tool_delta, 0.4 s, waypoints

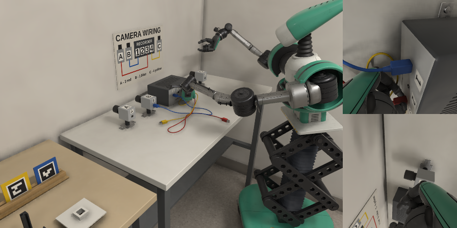R 187 361 1789, -92 -2 -40, -2 100 0, 15, tips 15 26 124, 15 68 126, 6 44 74, -10 40 66, -21 38 60. L 76 550 1472, -1 2 100, -6 -100 2, 0, tips 14 -38 123, 16 -60 125, 7 -45 63, -10 -43 56, -22 -42 51. Base. Camera 612, 0 43 90, 100 0 0

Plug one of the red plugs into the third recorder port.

R500500500500500500499t500500500i500500500m500500500r500500500l501500499 L498499498500500500500t506473488i506531486m499500500r500500500l500500500 B500500500
